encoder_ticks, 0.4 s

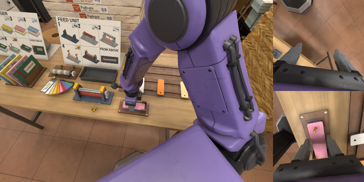R joints 148 -13 13 125 19 -25 138, 390 -149 41, 0 0 -100, 82 -58 0, 49. L joints 170 -10 -36 119 36 -70 -24, 371 416 253, 0 0 -100, 0 100 0, 94. Torso joints 718. Base. Head -27 56. Camera 114 -32 617, 50 -25 -83, -45 -89 0
3731,1897,2191,3469,2261,1766,3615,49,3977,1936,1637,3402,2452,1256,1772,94,718,0,0,2048,1741,2686

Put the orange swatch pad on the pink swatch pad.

3806,1954,2153,3491,2230,1692,3559,49,3977,1936,1638,3401,2453,1255,1773,94,718,0,0,2048,1741,2686
